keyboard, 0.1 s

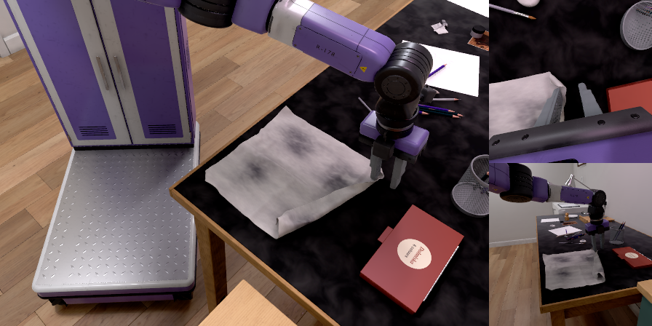R 297 657 516, 16 99 -2, 76 -14 -64, 32. Camera 1436, 1 77 64, 100 -1 0

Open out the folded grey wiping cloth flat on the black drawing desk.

> d5 f1 s3 l1
